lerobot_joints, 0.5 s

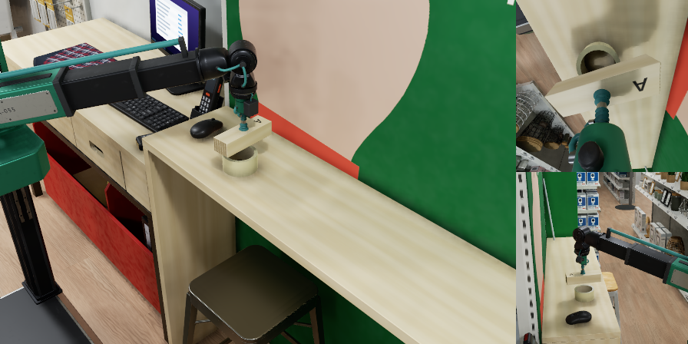R joints -52 100 158 124 0 -100 52, 513 590 122, 0 0 -100, 0 100 0, 0. Torso joints 637. Camera 1497 -211 846, -63 54 -56, 65 76 0
{"j1.pos": -51.9, "j2.pos": 100.5, "j3.pos": 158.0, "j4.pos": 123.9, "j5.pos": -0.1, "j6.pos": -100.4, "j7.pos": 51.9, "grip.pos": 0, "t1.pos": 636.7}

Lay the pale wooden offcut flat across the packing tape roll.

{"j1.pos": -52.5, "j2.pos": 99.6, "j3.pos": 151.7, "j4.pos": 117.7, "j5.pos": 0.0, "j6.pos": -99.6, "j7.pos": 52.5, "grip.pos": 0, "t1.pos": 636.8}
